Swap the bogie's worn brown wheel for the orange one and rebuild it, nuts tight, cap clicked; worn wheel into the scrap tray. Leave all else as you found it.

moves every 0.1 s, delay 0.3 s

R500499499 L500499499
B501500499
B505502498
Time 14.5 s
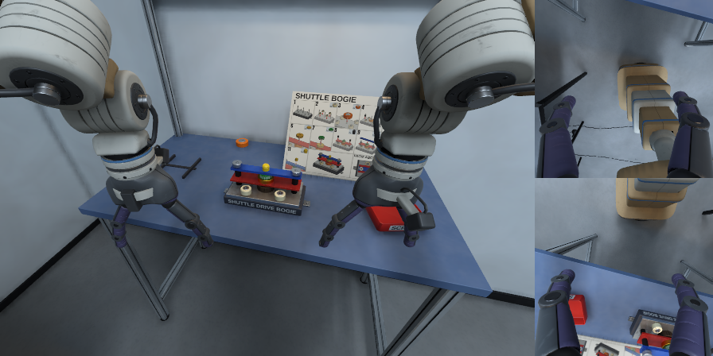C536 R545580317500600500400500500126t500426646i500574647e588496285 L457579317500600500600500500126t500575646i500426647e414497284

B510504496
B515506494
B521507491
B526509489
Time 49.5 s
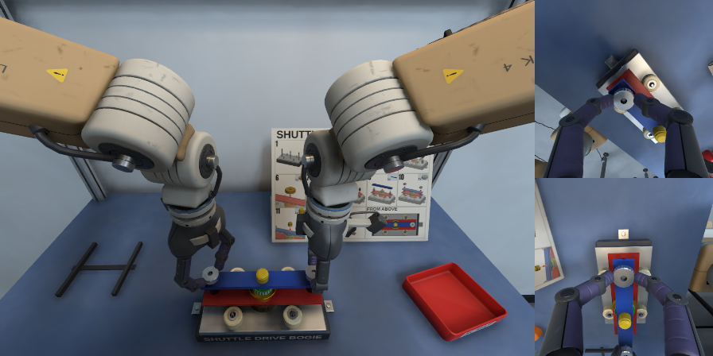C536 R522593311500600500505500400023t500480646i500519646e567496287 L476593310500600501554500584023t500520645i500480646e430498289

R500499499500445500500 L500499499500445500500
R500499499500446500500e497498498 L500499499500445500500
R500499499501445500500 L500499499501445500500
R500499499501444500500e500502501 L500499499501444500500
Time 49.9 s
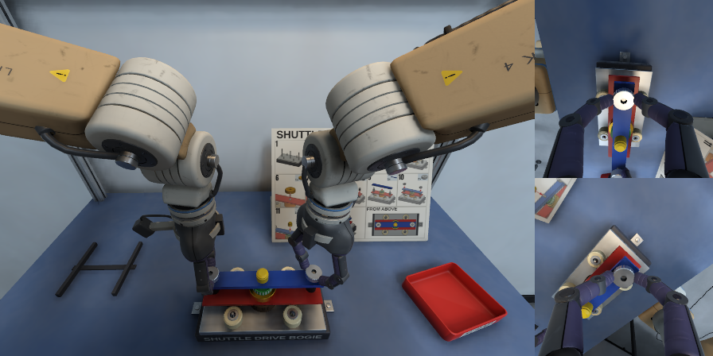C536 R522593311500600500574500433023t500480646i500519646e565493284 L476593310500600500479500598022t500520645i500480646e429502291

R500499499500445500500 L500499499500446500500
R500499499500446500500e500501501 L501499499500446500500e501501501
R500499499501446500500 L500499499500445500500e501497499
R500499499501448500500e500501501 L500499499501448500500
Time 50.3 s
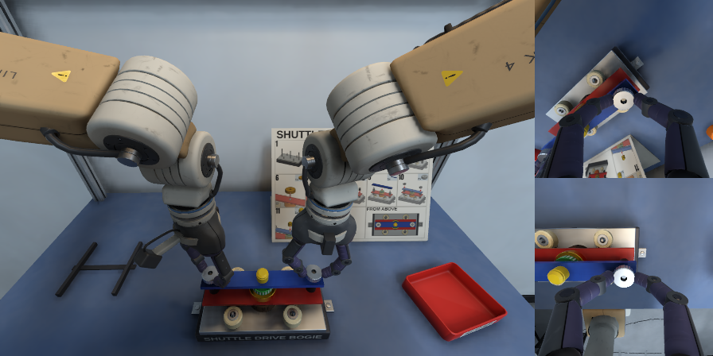C536 R522593311500600500600500506023t500480646i500519646e564492283 L476593310500600501415499553022t500520645i500480646e428505293

R500499499500466500500 L500499499500467499500
L500499499500487499500
hold
hold
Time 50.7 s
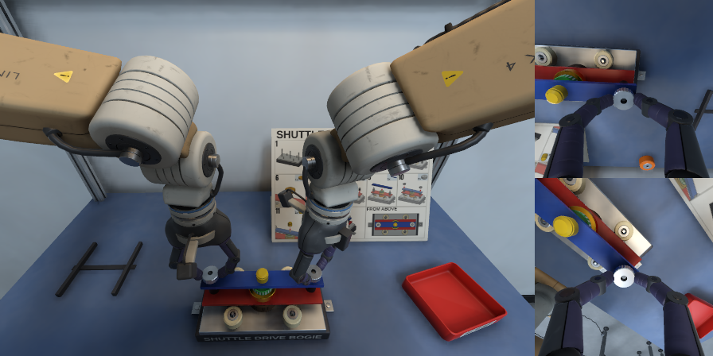C536 R522593311500600501570500571023t500480646i500519646e563491283 L476593310499600501401499483022t500520645i500480646e428506294

R500491499 L500491499
R501483499500501500500 L499482499500501500500e502486492
R506477498500507500500 L495476498500507500500e499478486
R512477497500513500500 L489477497500514500500e493479485
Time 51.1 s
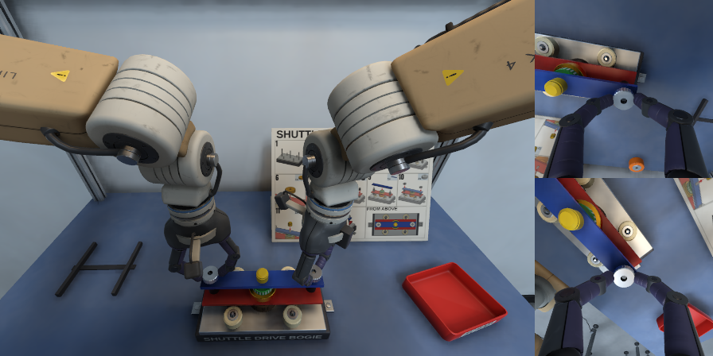C536 R522593311500600500566500575023t500480646i500519646e564491283 L476593310500600500402500478022t500520645i500480646e427506294

R522485496500517500500 L479485496500518500500
R531496496500519500500e529501502 L470496495500519501500
R532510497500520500500e531511510 L468510496500519501500
R528521497500519499500e524516514 L472521496500518501500
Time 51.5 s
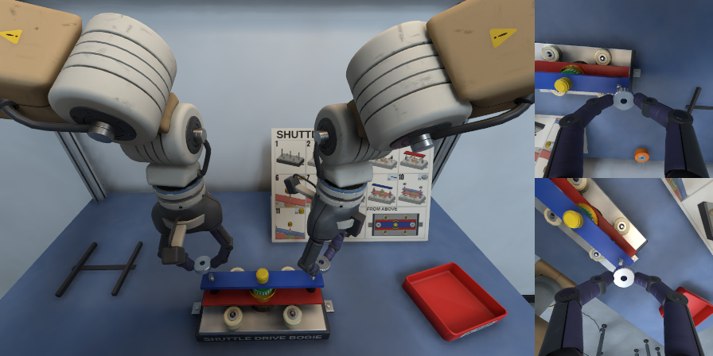C536 R525585311499600501575500566023t500480646i500519646e567488279 L473584310500600501400500491022t500520645i500480646e425499289

R524529497500519499500e519520517 L476529496500519500500
R521532497500519500500e518525520 L479532496500519500500e483522510
R520534497500519500500e517527520 L480534497500519500500
R520535497500518500500e517529518 L481534497500518501500
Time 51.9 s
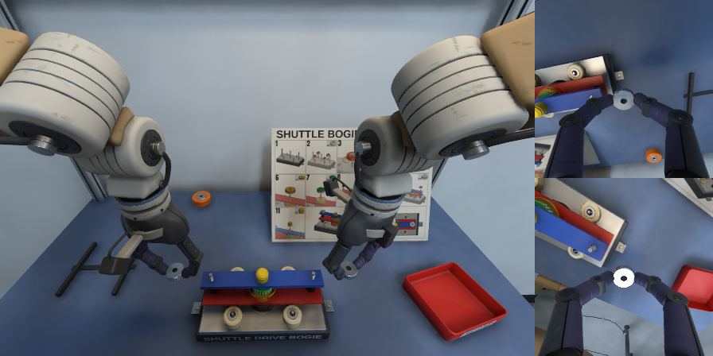C536 R538590310500600501590500543023t500480646i500519646e579490282 L461590309500600501402500518022t500520645i500480646e415499287

R519535497500518500500e517531517 L481534496500519501500
R517534497500519500500e517535517 L483534497500518500500
R513532498501517500500e513535515 L488532498500517500500
R507529499501514499500e506529513 L493528498501514500500
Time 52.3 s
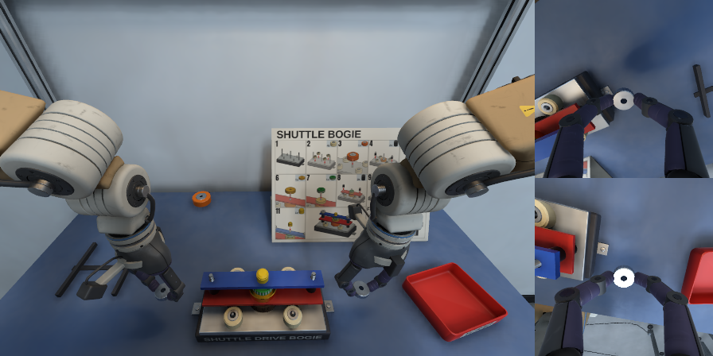C536 R546605309499600500598501518023t500480646i500519646e587501289 L453605308500600500410500543022t500520645i500480646e408508290

R503523499500508499500 L497522498501509500500
R500516499500503500500t500513495i500483494 L499516498t500488496i500518494
R500509498t500504499i500494499 L500510499t500496499i500506498
R500503499t500499500i500501500 L500504499t500501500i500499500
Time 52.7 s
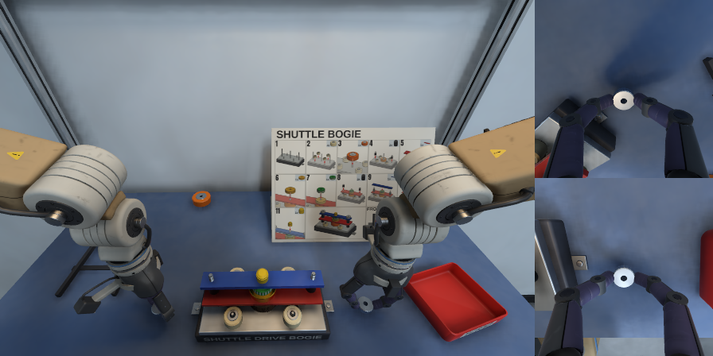C536 R551619308500600500600500495023t500480646i500519646e593514295 L448618307500600500422500563022t500520645i500480646e405517293

Rt500497500i500503500 Lt500503500i500497500
Rt500495500i500505500 Lt500505500i500495500
Rt500494500i500506500 Lt500506500i500494500
Li500496500
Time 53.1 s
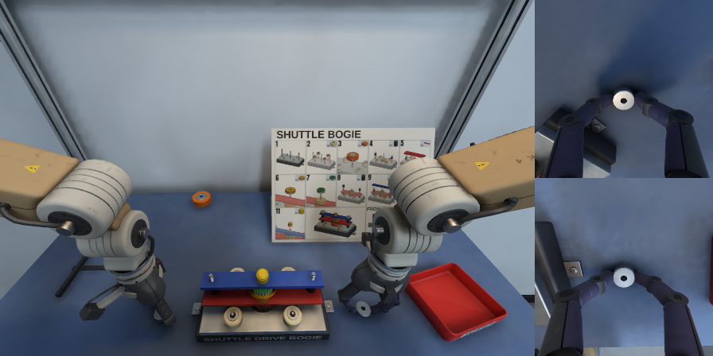C536 R551622308500600500600500494026t500478646i500521647e592518297 L448622307500600501423500564026t500521646i500479646e406520295

Rt500499500i500501500 Lt500502500
R500495498t500498500i500502500 L500495499
R500490498i500502500 L500489499t500499500i500501500
R500484499500505500500 L503477499500504500500t500497499i500504499
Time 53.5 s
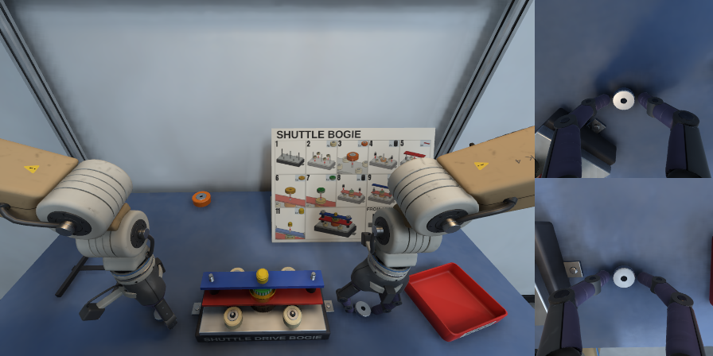C536 R551622309500600500600500494037t500473646i500527647e592518297 L448622307500600501423500564037t500527646i500474646e406520295

R499479499499511500500 L507463499500510500500t500490497i500515496
R497477499498516500500 L514452499501515499500t500495499i500506499
R495476500497518500500 L520449500501516499500t500489497i500516495
R493477500497519501500 L524449500501517499500t500504502i500493502e515468487
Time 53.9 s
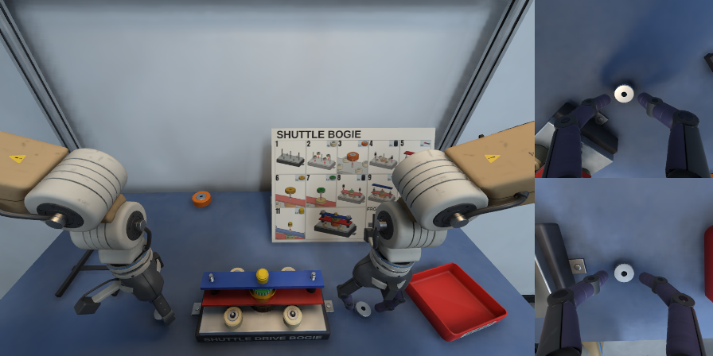C536 R551618308500600500599500489040t500471646i500528647e593516296 L449616307500600501425500567033t500526645i500475646e405517294

R491476500497519501500 L528450501501519499500e519469487
R490477500497519501500 L535458501500519498500e525476491
R490477500498519501500 L543470502500519498500
R490478500498519502500 L549483502500518498500
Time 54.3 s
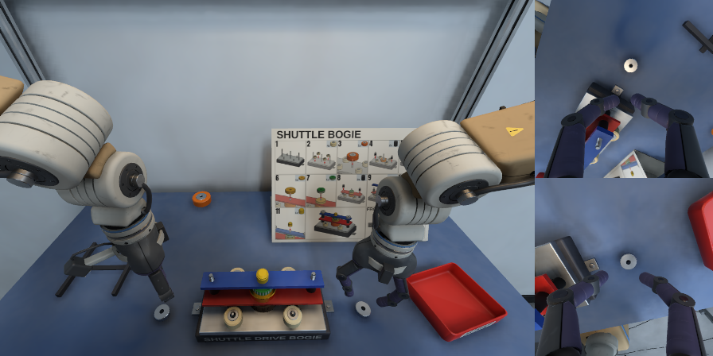C536 R548609308498600497593500464041t500471646i500529647e593511293 L457595308502600503443499582019t500520644i500484644e408505288

R490477501498519502500 L553492503501518498500
R490477500497519502500 L555498503501518498500
R489477499498519502500e497490495 L555500502501517498500
R489477499498519502500 L546506502501516498500
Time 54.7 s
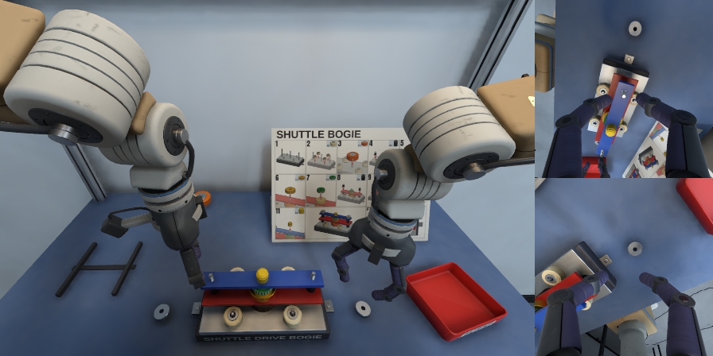C536 R544599309495600494580501440041t500471646i500529647e593508292 L475584309505600502467500594031t500524646i500476646e421497286

R489478499498518502500 L531516501501515498500t500499500
R486482500498518502500 L516522501501511498500t500495500i500504500
R482485501499519502500 L506522500
R480490501499519502500 L500514499t500495500
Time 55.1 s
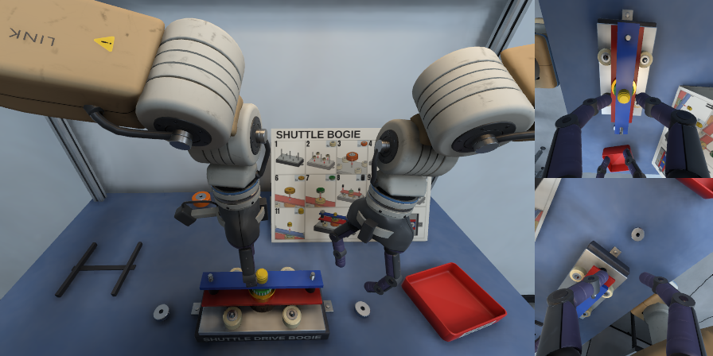C536 R539590309490599493561501421041t500471646i500529647e592504289 L496586310507600501491500600031t500524646i500476646e440499288

R478495500499519503500 L498506498500500499500t500495500i500504500
R478500500499519503500 Lt500495500
R480503500499519503500 Lt500501500i500504501
R485508500499519503500 Lt500501500i500504501
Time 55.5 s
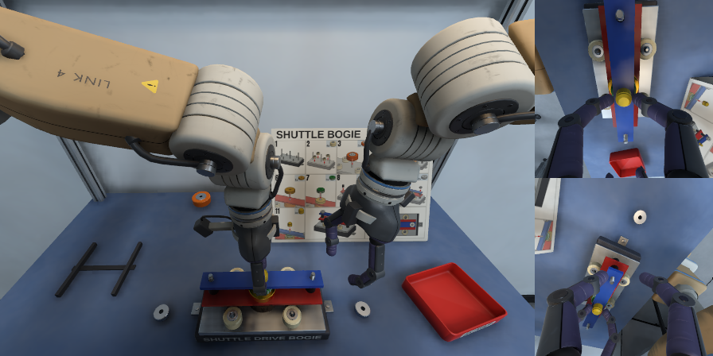C536 R532585310486599495537501407041t500471646i500529647e591503289 L499594310508600501498500600022t500519646i500480646e444504291

R490514499500519503500 Lt500494498i500507498
R495517499500513502500 Lt500484494i500517492
R498518499500506501500t500501500i500498500 Lt500477490i500527486
R499517499t500505500i500495500 Lt500477489i500528485
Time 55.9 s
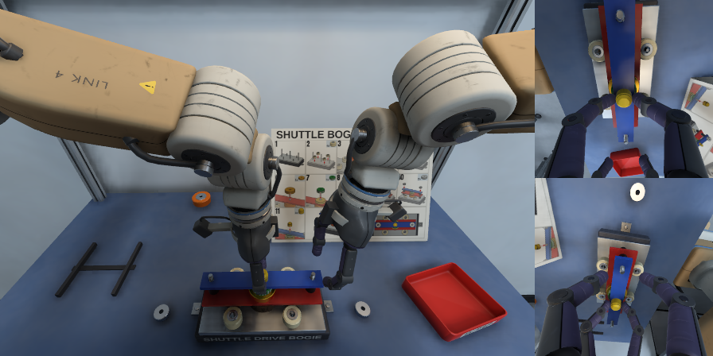C536 R525588311481598498510500401041t500471646i500529647e588506292 L499594310509600500499500600020t500519646i500482647e444504291

R500515498i500495500 Li500529485
R499509498501500500500t500505500i500495500 Lt500478490
Rt500505500i500495500
Rt500505500i500495500
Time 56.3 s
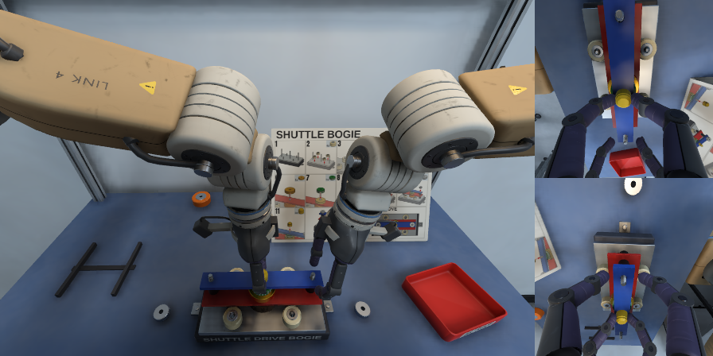C536 R524596311479598500501500400036t500474646i500526647e588511295 L499594310509600500498500600015t500516646i500483646e443504291

Rt500502500i500495500
Rt500505498i500492497
Rt500513495i500480492
Rt500521491i500470486
Rt500522491i500470486
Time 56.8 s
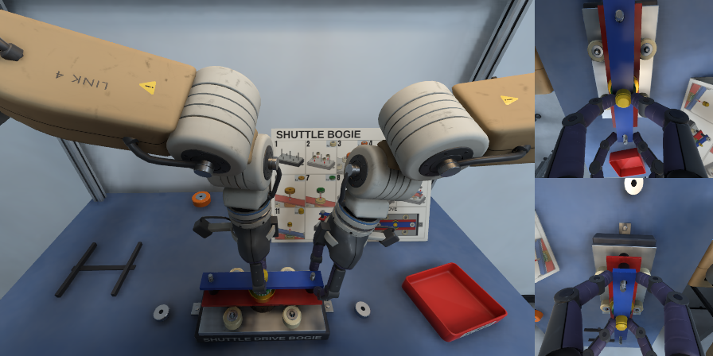C536 R524598310479598500501501400026t500478646i500521647e588513295 L499594310509600500498500600015t500516646i500484646e443504291

Rt500522491i500469486
Ri500469485
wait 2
R499497499 L499498499
R499496499 L499497499
R499495499 L499496498
R499494499 L499496498
Lt500484494i500522490
L499498499t500483493i500524489
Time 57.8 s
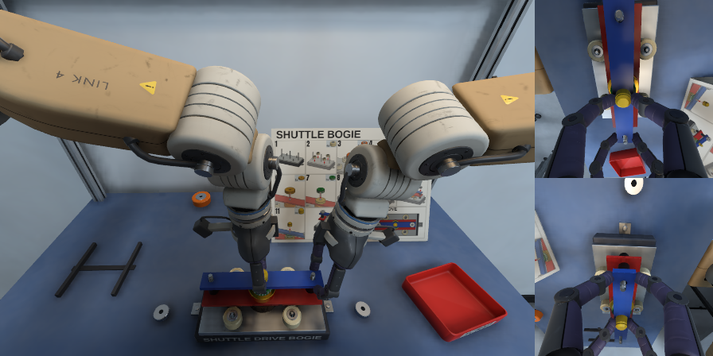C536 R524597311479598500501501400023t500480645i500520646e588513295 L499594310509600500498500600015t500515646i500483646e444504291

Lt500484493i500522490
Lt500489496i500513495
hold
hold
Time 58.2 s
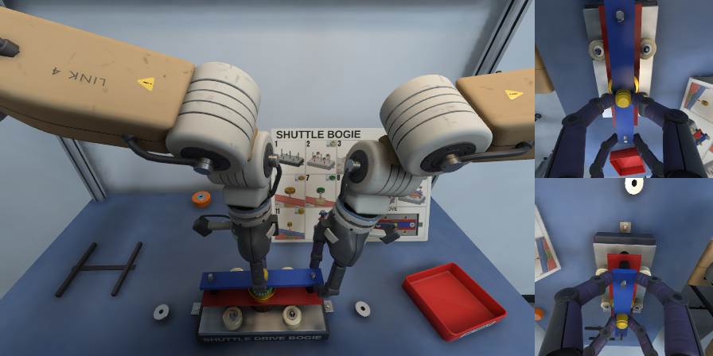C536 R524596311479598500501501400023t500480645i500520646e588512295 L499593310509600500498500600016t500516646i500483646e443503291

R499500498t500519493i500472488 L499491499t500491497i500513495
R499501498t500517493i500475489 L497482499t500492497i500512495
R499502499t500516494i500476490 L488476501i500511496e491485491
R499502499t500515494i500477491 L476475504t500492497i500510496
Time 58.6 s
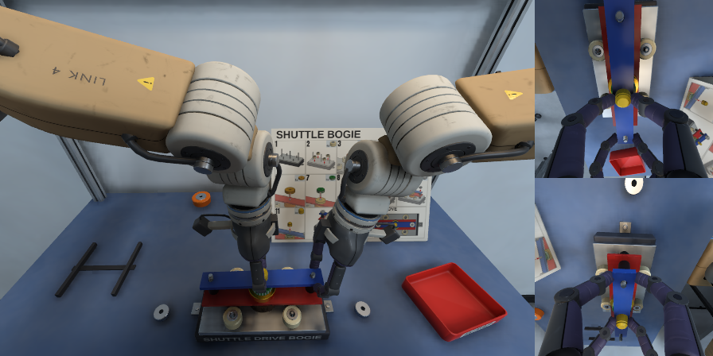C536 R524596311479598500501501400023t500480645i500520646e588512295 L499593310509600500498500600016t500516646i500483646e443503291

Rt500514495i500478492 L462483507t500493498
Ri500479492 L451493510
L445500511i500510497
Ri500480492 L446503511i500509497
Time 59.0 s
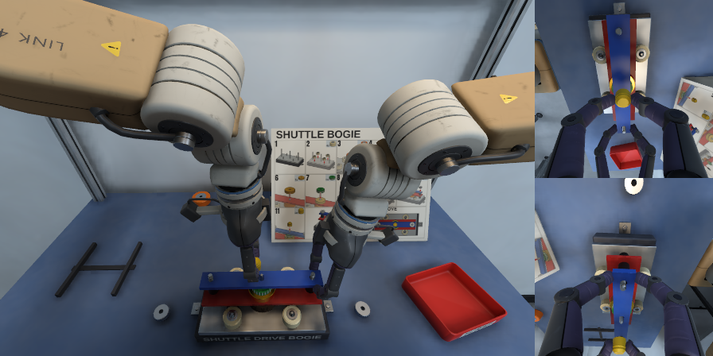C536 R524598311479598500501500400024t500479646i500520646e588513296 L494585312509600501499500600017t500516646i500482646e439498288

Rt500513495 L450512511
L454523510i500510496
L462535507e479518507
L469542506t500492497i500511496
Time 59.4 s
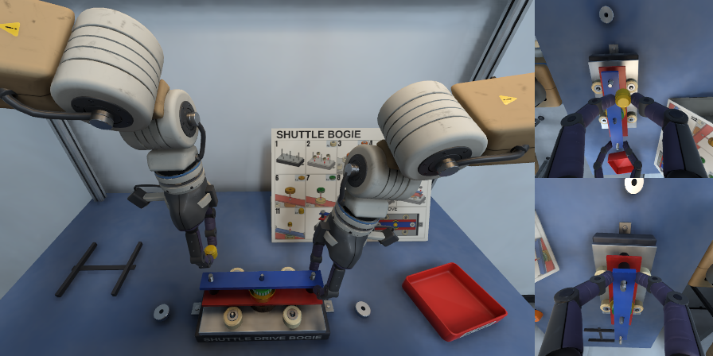C536 R524598311479598500501501400024t500479646i500520646e588513295 L474584316509600500498500600017t500516647i500482646e422497287

L473546505t500491497i500512496
L475547505t500490496i500514495e484536514
Re499498499 L482543503t500489495i500516494e487537514
L488538501t500488495i500518493e490536512
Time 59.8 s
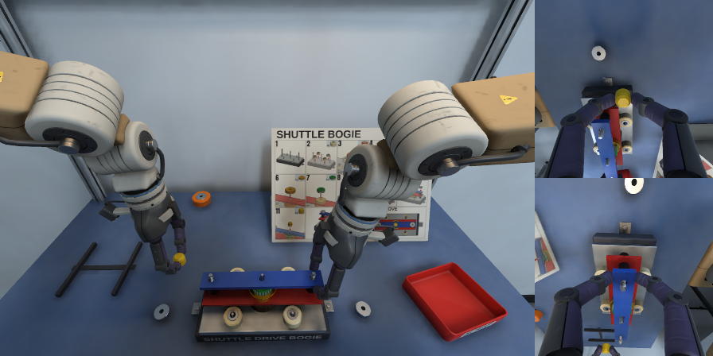C536 R524598311479598500501501400024t500479646i500520646e589513295 L457598320509600500499500600017t500516647i500482646e411504289

L495527500t500487494i500520492e497526509
L499518499t500490496i500515494
L500510499t500497499i500505499
L500504499t500501500i500499500
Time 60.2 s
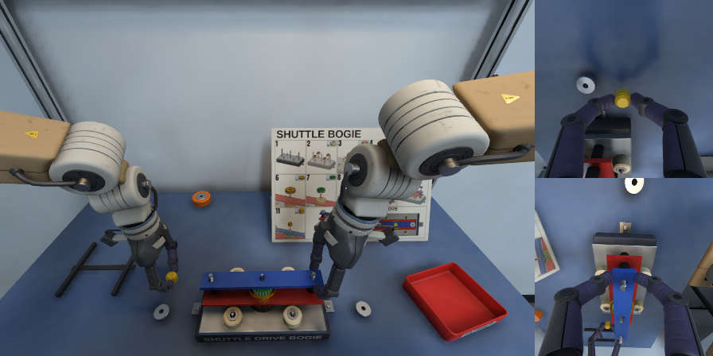C536 R524597311479598500501501400024t500479646i500520646e588512295 L450616322509600500499500600016t500515646i500482646e405518294

Lt500503500i500497500
Lt500505500i500495500
Lt500509500i500493500
Lt500506500i500496500
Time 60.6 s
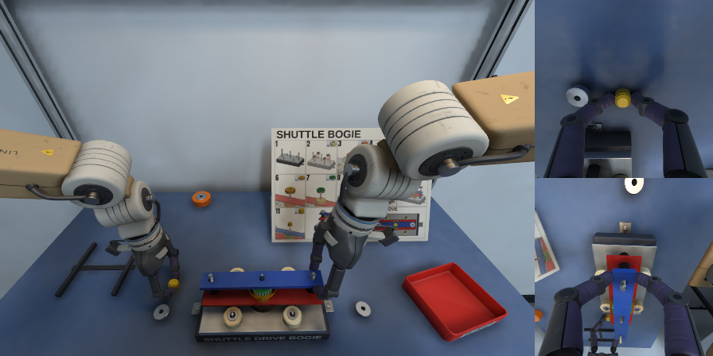C536 R524598311479598500501501400024t500479646i500520646e588512295 L449622322509600500498500600018t500516646i500481646e404523295

Li500499500
Rt500519493i500472488 L500494499t500505500i500496500
Rt500521491i500469485 L500487498
L502475498
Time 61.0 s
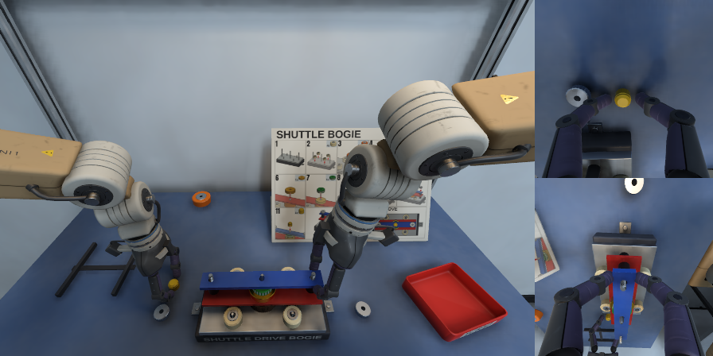C536 R524598311479598500501501400024t500479646i500520646e588512295 L449622322509600500498500600032t500524646i500475646e404523295

Rt500521491 L506462498500500501500
L511455496
Ri500469485 L517452494
L522454493
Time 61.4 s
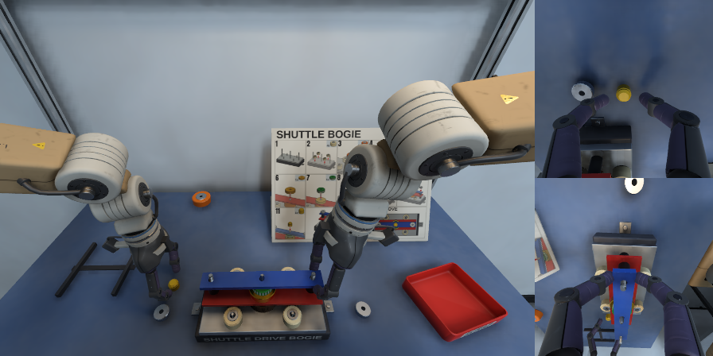C536 R524598311479598500501501400024t500480645i500520646e588512295 L449617322509600501499500600040t500529646i500472646e404520294

L525455493500500501500
L530461491e526476494
L538470489499500501500
L545481488
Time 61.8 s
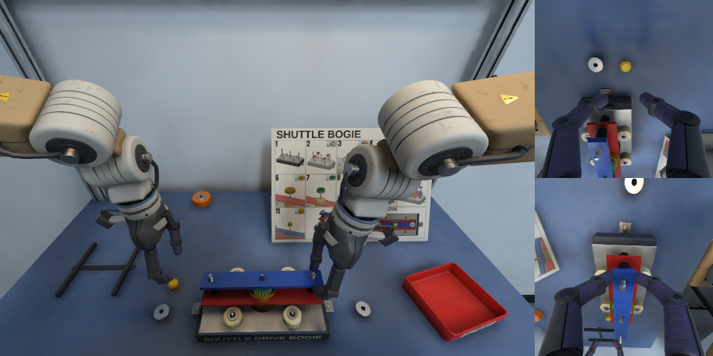C536 R524598311479598500501501400023t500480646i500520646e588512295 L456598321508600501498499600041t500529646i500471646e408509291

R500499499 L548491487
L550497486500500500500
L549499487500500501500
L544505488
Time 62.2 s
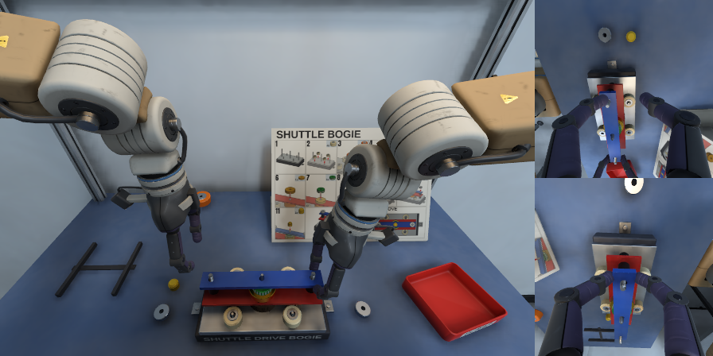C536 R524597311479598500501501400023t500480646i500520646e588512295 L470586317506600500498500600041t500529646i500471646e420501289

L534515490
L521521493
L509521496
L501518499t500494500i500505500
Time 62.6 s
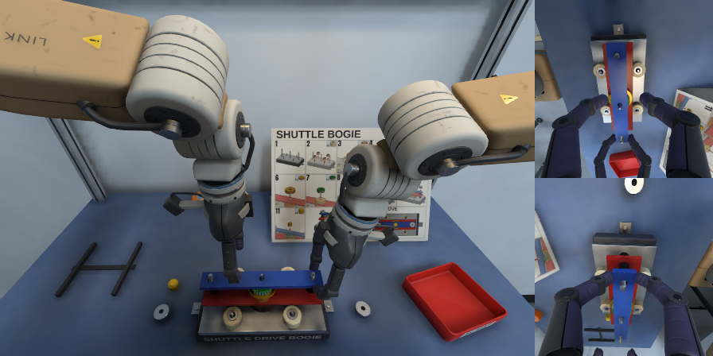C536 R524598311479598500501501400023t500480646i500520646e588512295 L491586312504600500498500600041t500529646i500471646e438502290

L499515499
L499510498t500494500
L499504498t500494500i500505500
Lt500494500i500505500
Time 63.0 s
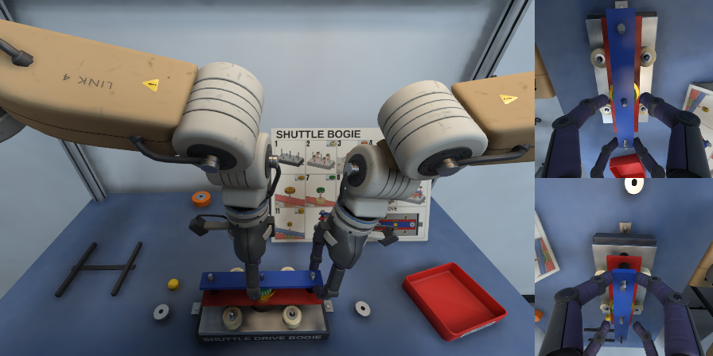C536 R524598311479598500501501400023t500480646i500520646e588512295 L496595310505600500498500600039t500528646i500472646e443507293

L499499499t500499500
Lt500495498i500505498
R499497499t500527487i500461478 L499497499t500485494i500520492
R499493499t500528486i500459476 L499494499t500475489i500533484
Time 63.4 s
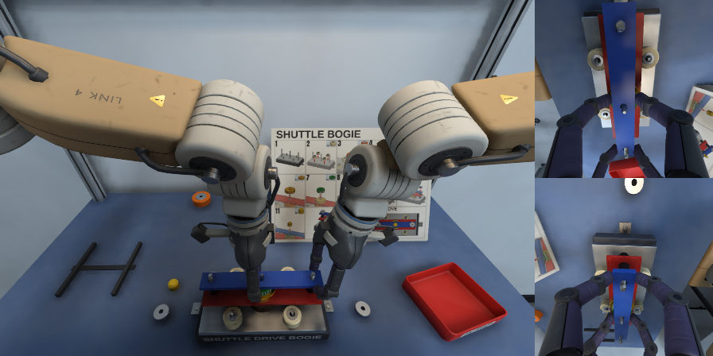C536 R524598311479598500501501400023t500480646i500520646e588512295 L497598310505600500498500600027t500521647i500478647e443509294

R500487498 L499487499t500470484i500540477
R500481498t500528486 L499481498t500471485e501488493
R500480498t500515495i500477491 L499479498i500541477
R499483498t500499500i500499500 L499482498
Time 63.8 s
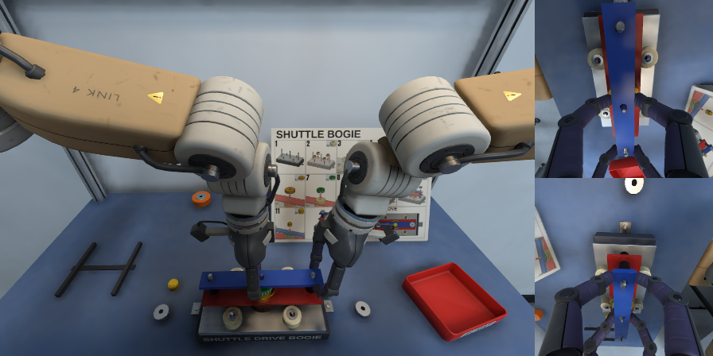C536 R524596311479598500501501400023t500480645i500520646e588511295 L496596310505600500498500600023t500519646i500479646e443508294

R499489499t500498500i500502500 L499488499
Rt500496500i500504500
Rt500493500i500507500
Rt500493500i500507500
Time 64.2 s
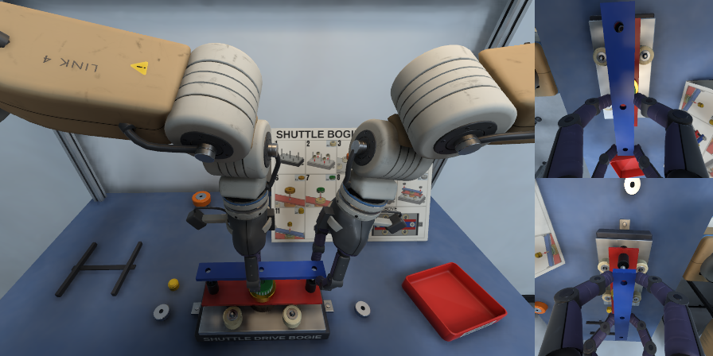C536 R524589311479598500501501400026t500479646i500521647e589508293 L496589310505600500498500600023t500519645i500479646e443504291

Rt500496500i500504500
L498498498
L491497499
L481496499500500499500
